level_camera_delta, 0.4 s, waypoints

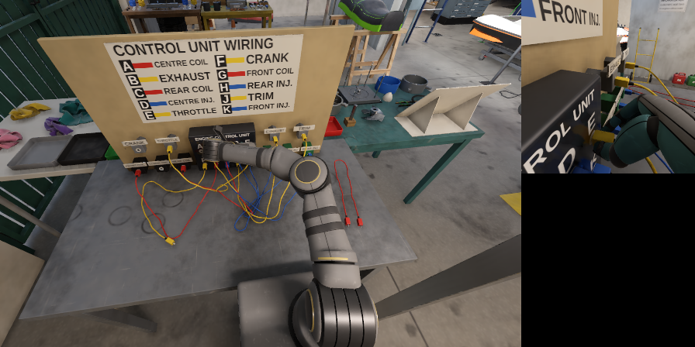R -50 568 626, -6 73 68, 100 -1 9, 2, tips 12 30 103, 14 51 105, 5 38 53. Base. Head -8 49. Camera 707, 0 75 66, 100 0 0

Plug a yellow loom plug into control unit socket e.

R498501508500499500498t506519492i503478490m500500501 B500500500
